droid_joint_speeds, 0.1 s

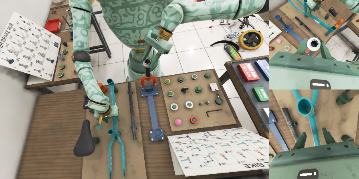R joints 48 22 -37 73 68 -107 59, 583 -232 109, 17 0 -99, 1 -100 0, 56. L joints 95 37 -96 137 72 -70 72, 380 4 316, 34 -54 -77, -85 -53 0, 45. Torso joints 321. Base. Camera 746 -36 787, -44 -7 -90, 10 99 -13

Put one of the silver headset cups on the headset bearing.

[0.00, 0.00, 0.00, 0.00, 0.00, 0.00, 0.00, 0.49, -0.03, 0.00, -0.01, -0.01, -0.04, 0.00, 0.00, 0.68, 0.000, 0.000, 0.000, 0.00]
